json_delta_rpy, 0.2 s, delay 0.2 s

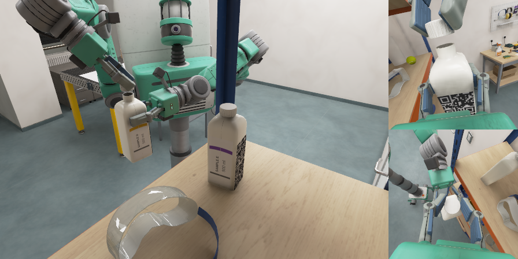R 540 -293 1560, 9 63 -77, 99 -16 -1, 31. L 543 -307 1472, 30 -95 -5, -95 -30 0, 56. Base. Camera 1156 -370 1765, -81 32 -49, 38 93 -2

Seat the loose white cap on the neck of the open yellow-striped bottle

{"right": {"position": {"x": 0.4, "y": -0.2, "z": -2.5}, "grip": 0.00}, "left": {"grip": 0.40}}
